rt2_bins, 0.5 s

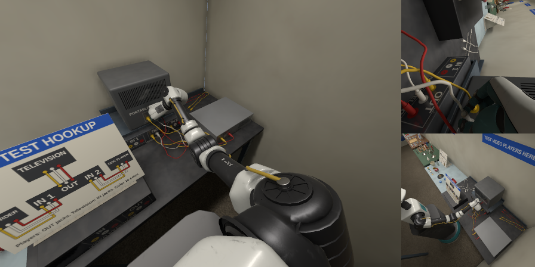R 699 -225 158, 65 1 -76, -2 100 0, 1, tips 16 36 124, 17 57 125, 7 45 63, -10 42 56, -22 42 51. Base. Head -38 45. Camera 69 -54 668, 53 -43 -73, -62 -79 2

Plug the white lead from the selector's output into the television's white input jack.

0 131 128 130 128 128 128 255 128 128 128 128 128 128 128 128 128 128 128 128 128 128 128 128 128 128 128 128
